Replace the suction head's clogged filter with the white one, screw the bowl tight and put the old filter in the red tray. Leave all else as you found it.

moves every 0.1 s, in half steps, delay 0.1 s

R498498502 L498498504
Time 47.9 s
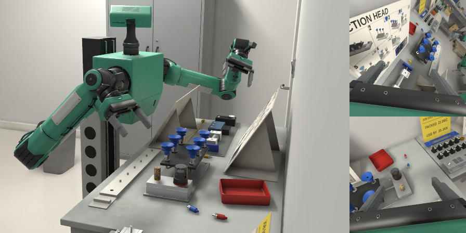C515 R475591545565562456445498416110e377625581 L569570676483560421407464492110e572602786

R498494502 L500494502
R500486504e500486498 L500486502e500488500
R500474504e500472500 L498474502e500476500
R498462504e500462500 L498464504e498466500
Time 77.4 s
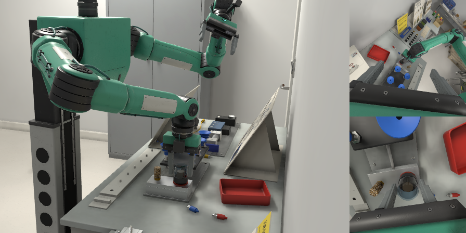C515 R509625540500600500589500455052e441546481 L537528599484560421407464491110e540560709

R500498502500602500500
R498498500500602500500
R498498500498602500500e500510502
R498498502498602500500
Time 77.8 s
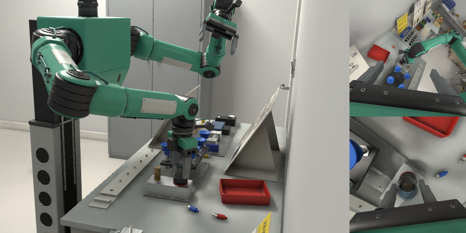C515 R509625540500600500532500405052e440549481 L537528599484560421407464491110e540560709

R500498502500604500500
R498498502500604500500
R498500500498602500500e500510502
R498500500498602500500
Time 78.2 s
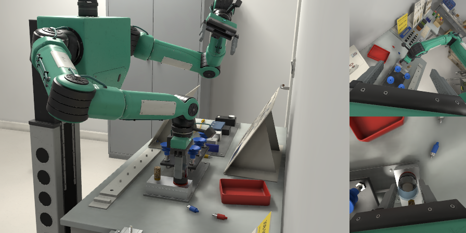C515 R509625540500600500457500410052e439552482 L537528599484560421407464491110e540560709

R500498502500602500500
R498498502500602500500
R498498500498602500500e504510504
R498498502500580500500
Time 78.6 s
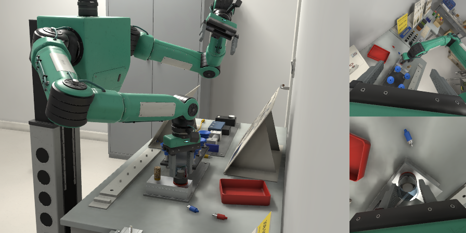C515 R509625540500600500406500465052e438555482 L537528599484560421407464491110e540560709

R498498502500538500500
R498498502500510500500
hold
R498498502500500500460
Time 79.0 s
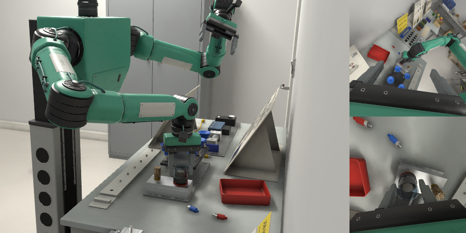C515 R509625540500600500402500482052e438556482 L537528599484560421407464491110e540560709

R498498500500498500460
R498498500500498500460
R498498500500500500490
R498498500500478500490
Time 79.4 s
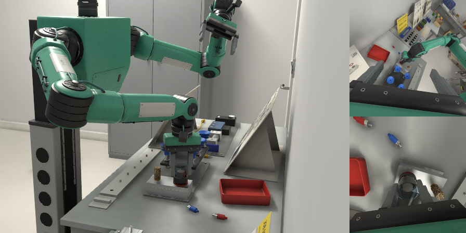C515 R509625540500600500402500482042e438555482 L537528599484560421407464491110e540560709

R498498500500434500490
R498498500500406500500
R498498500500398500500
R498498500500396500500e510482501
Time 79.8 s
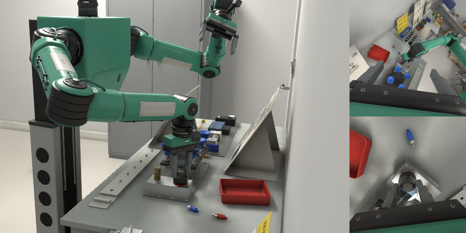C515 R509625540500600500430500429042e439554482 L537528599484560421407464491110e540560709

R498498500500394500500
R498498500500394500500
R498498500502396500500
R498498500502396500500
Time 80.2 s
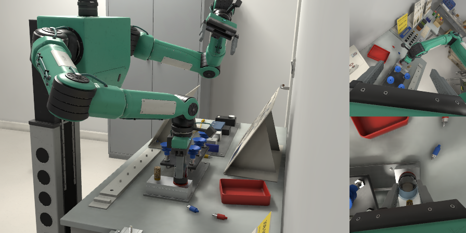C515 R509625540500600500501500400042e440551482 L537528599484560421407464491110e540560709

R498498500502396500500e508484501
R498498502502396500500
R498500502502394500500
R498500502502394500500
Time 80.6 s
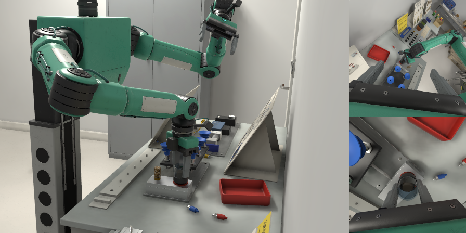C515 R509625540500600499572499430042e441548481 L537528599484560421407464491110e540560709

R498500502502396500500e510486503
R498500500502396500500
R498500500502394502500
R498498500502394502500
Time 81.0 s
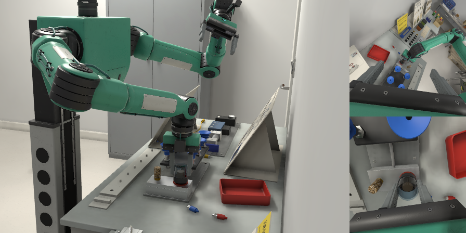C515 R509625540501600499600499502042e442545481 L537528599484560421407464491110e540560709

R498498500502396502500
R496498500502396502500e508488503
R496498500502396502500
R496496500502396502500
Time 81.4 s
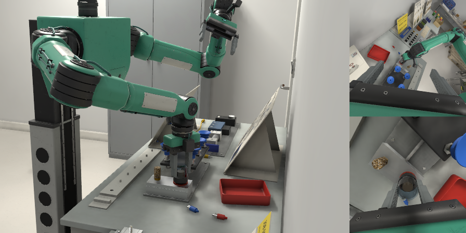C515 R509625540501600500569500572042e442542481 L537528599484560421407463491110e540560709

R496496500500396502500
R496496500500396502500e512486505
R496494500500394502500
R496494500500418502500
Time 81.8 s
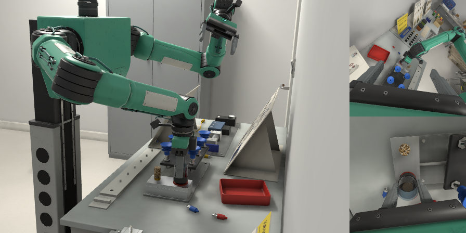C515 R509624540500600500498500600042e443540482 L537528599484560421407464491110e540560709

R498498500500462500500
R498498500500490500500
hold
hold
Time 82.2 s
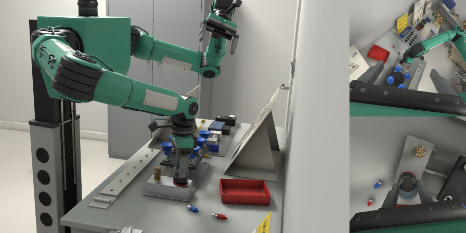C515 R509624540500600500480500598042e443540482 L537528599484560421407464491110e540560709

R498470500
R496444500
R496436494498502498500
R493446483494502494500
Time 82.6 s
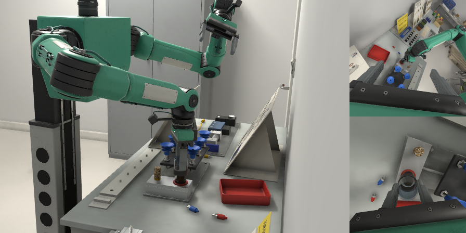C515 R509615539501600499481501598042e441536481 L537528599484560421407464491110e540560709

R484460455493504491500
R472476426491504489500e432484473
R463488407491506487500e414490471
R460494399489506487500e408494475
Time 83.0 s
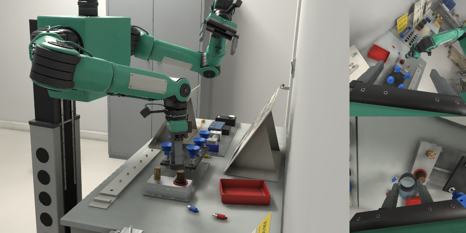C515 R504609525509599493484508598042e427532475 L537528599484560421407463491110e540560709

R460496397489506487500e403498478
R462496399489506487500e405502484
R462496399489504487500e408502491
R463496405489504487500
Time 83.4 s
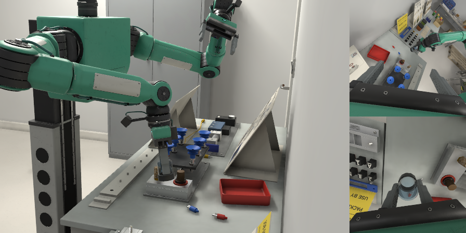C515 R495609502518597485489517598042e405532471 L537528599484560421407464491110e540560709

R470496425491504489500
R480496450492504493500
R490496475
hold
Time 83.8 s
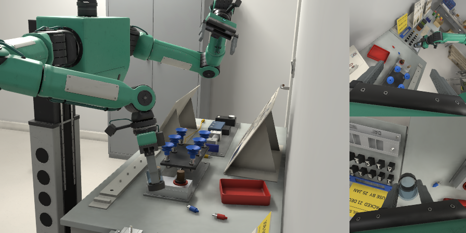C515 R491609490523595480493523597042e394533471 L537528599484560421407464491110e540560709

hold
hold
R498498504500500498500
hold
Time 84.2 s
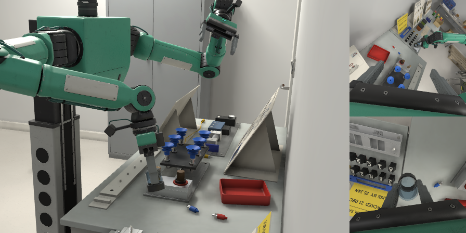C515 R491609490523595479493523597042e393533471 L537528599484560421407464491110e540560708

L498500502
L499510490504498502500
L498528470507496509500
L494548447513492513500
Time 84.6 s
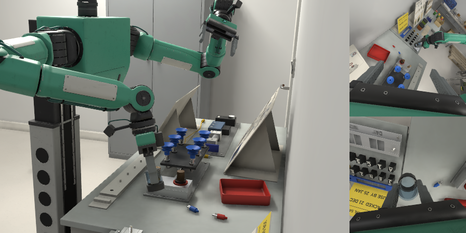C515 R490609490523595479493523597042e393533471 L537531595483561423409461489110e540560706

R500498500 L488570427519488514500
L481590410525486514500e508502426
L470610397531484514500e507500412
L460624393535480513500e502502400
